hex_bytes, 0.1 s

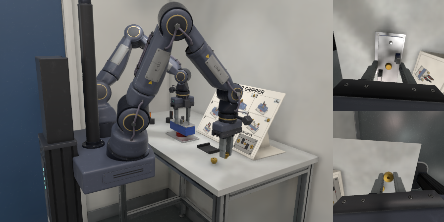R 215 397 961, 0 100 0, -78 0 -63, 24. L 79 390 1362, 0 100 0, 86 0 51, 55. Base. Camera 1326, 0 24 97, 100 0 0

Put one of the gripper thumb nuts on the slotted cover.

800800800800800800FFB7FE80380F8008008005E6800800800
